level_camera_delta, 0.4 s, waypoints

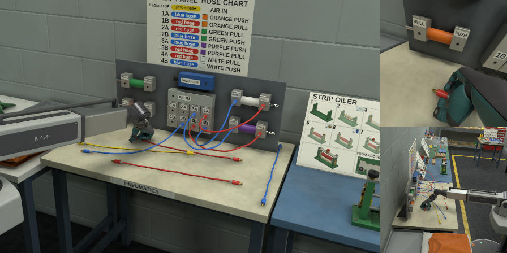R -210 723 1581, -38 91 16, 49 5 87, 5, tips 18 30 104, 18 64 103, 6 36 86, -9 31 78, -18 32 70. Base. Camera 719, 2 38 93, 100 -4 0

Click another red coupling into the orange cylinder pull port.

R499504499499500500495t500505500i500497501m500500499r500500499l500500500 B500500500
